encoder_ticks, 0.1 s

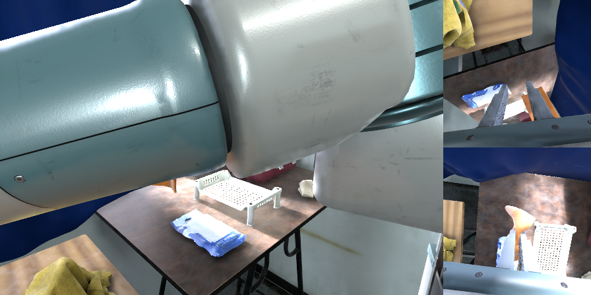R joints 89 36 -77 99 86 -102 78, 639 -197 299, 8 -3 -100, -28 -96 1, 8. L joints 70 42 -71 99 -84 65 -59, 633 92 204, 6 -61 -79, 93 -25 26, 39. Torso joints 751. Base. Camera 70 455 461, 47 -84 -27, -87 -49 1
3060,2461,1173,3177,3028,891,2939,8,2840,2525,1237,3180,1090,2783,1380,39,751,0,0,2048

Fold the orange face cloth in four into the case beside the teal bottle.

3057,2502,1182,3207,3037,884,2997,5,2841,2525,1237,3180,1090,2783,1381,39,751,0,0,2048
